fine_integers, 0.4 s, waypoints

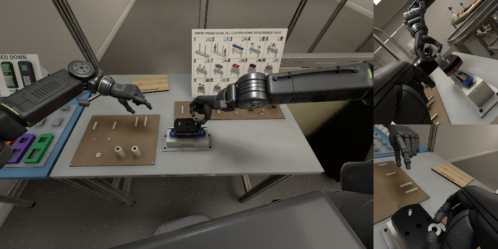R 423 -114 145, -14 45 -88, 95 30 0, 6, tips 15 25 91, 15 50 91, 6 36 55, -8 34 50, -17 32 45. L 518 61 133, -15 -40 -90, 32 84 -43, 46, tips 12 1 103, 13 -79 103, 5 -36 62, -8 -33 55, -18 -32 50. Base. Head -13 53. Camera 126 -17 535, 58 -13 -80, -23 -97 0
42262,-11369,14476,-16118,-21893,-3987,624,1487,2465,9081,1522,5049,9147,564,3650,5482,-783,3365,4985,-1698,3172,4535,51782,6066,13314,-5401,-29402,6627,4575,1225,55,10267,1303,-7946,10332,549,-3614,6192,-835,-3333,5496,-1796,-3237,4975,0,0,0,-2284,9311

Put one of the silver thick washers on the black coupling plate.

42158,-11252,13837,-16009,-21943,-3980,0,1493,2951,8831,1527,4675,8974,561,3647,5518,-798,3384,5001,-1653,3163,4533,51778,6061,13315,-5399,-29401,6630,4561,1204,66,10250,1310,-7886,10329,550,-3616,6202,-845,-3338,5439,-1772,-3228,4966,12,-2,4,-2273,9299
